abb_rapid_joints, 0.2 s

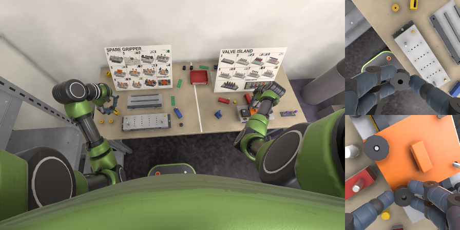R joints 40 18 68 13 -54 157, 505 -553 91, -10 4 -99, -93 35 11, 15, tips 0 -18 145, 12 15 147, -12 15 147. L joints 16 -2 134 34 -104 139, 428 259 322, 0 0 -100, 75 -66 0, 14, tips 0 16 145, 12 -15 147, -12 -15 146. Torso joints 844. Base. Head -4 67. Camera 92 -5 965, 39 -3 -92, -7 -100 0
T_ROB_R: MoveAbsJ [39.7,18.4,67.9,12.8,-54.4,156.7], vmax, fine, tool0;
T_ROB_R: g_MoveTo 15.3;
T_ROB_R: Set_thumb [0.0,-17.5,144.8];
T_ROB_R: Set_index [11.5,14.8,146.6];
T_ROB_R: Set_middle [-11.5,15.0,146.9];
T_ROB_L: MoveAbsJ [16.2,-2.5,133.6,34.1,-104.1,139.0], vmax, fine, tool0;
T_ROB_L: g_MoveTo 13.9;
T_ROB_L: Set_thumb [0.0,15.8,145.5];
T_ROB_L: Set_index [11.5,-15.4,146.6];
T_ROB_L: Set_middle [-11.5,-15.1,146.1];
Set_torso [843.6];
Set_base [0.0,0.0,0.0];
Set_head [-4.1,66.7];

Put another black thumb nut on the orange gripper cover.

T_ROB_R: MoveAbsJ [39.9,18.7,67.6,15.9,-55.8,150.6], vmax, fine, tool0;
T_ROB_R: g_MoveTo 18.0;
T_ROB_R: Set_thumb [0.0,-19.5,144.8];
T_ROB_R: Set_index [11.5,16.8,146.6];
T_ROB_R: Set_middle [-11.5,17.0,146.9];
T_ROB_L: MoveAbsJ [16.2,-2.4,133.5,34.1,-104.0,139.0], vmax, fine, tool0;
T_ROB_L: g_MoveTo 0.2;
T_ROB_L: Set_thumb [0.0,4.5,141.3];
T_ROB_L: Set_index [11.5,-4.3,142.6];
T_ROB_L: Set_middle [-11.5,-6.9,143.0];
Set_base [-0.1,0.0,0.0];
